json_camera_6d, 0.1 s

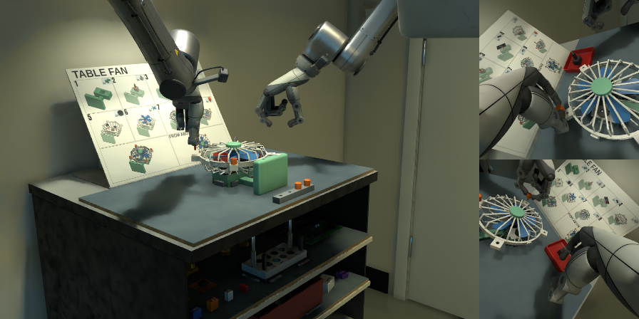R 101 -84 1262, 1 97 25, -98 -4 21, 22, tips 15 24 122, 17 78 123, 7 47 80, -11 44 71. L -103 -36 1145, 2 97 25, 4 24 -97, 2, tips 18 -37 121, 19 -64 123, 7 -48 72, -11 -45 64. Camera 346, -2 -97 -25
{"right": {"position": [0.101, -0.084, 1.262], "rotation": [-0.216, 0.243, -0.946, -0.976, -0.042, 0.212], "gripper": 0.022, "thumb": [0.015, 0.024, 0.122], "index": [0.017, 0.078, 0.123], "middle": [0.007, 0.047, 0.080], "ring": [-0.011, 0.044, 0.071]}, "left": {"position": [-0.103, -0.036, 1.145], "rotation": [0.999, -0.027, 0.035, 0.040, 0.245, -0.969], "gripper": 0.002, "thumb": [0.018, -0.037, 0.121], "index": [0.019, -0.064, 0.123], "middle": [0.007, -0.048, 0.072], "ring": [-0.011, -0.045, 0.064]}}

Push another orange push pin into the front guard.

{"right": {"position": [0.101, -0.084, 1.261], "rotation": [-0.216, 0.244, -0.946, -0.976, -0.042, 0.212], "gripper": 0.023, "thumb": [0.015, 0.024, 0.122], "index": [0.017, 0.078, 0.123], "middle": [0.007, 0.047, 0.079], "ring": [-0.011, 0.044, 0.071]}, "left": {"position": [-0.103, -0.032, 1.145], "rotation": [0.999, -0.027, 0.035, 0.040, 0.245, -0.969], "gripper": 0.000, "thumb": [0.017, -0.040, 0.121], "index": [0.019, -0.061, 0.122], "middle": [0.007, -0.048, 0.071], "ring": [-0.011, -0.045, 0.064]}}
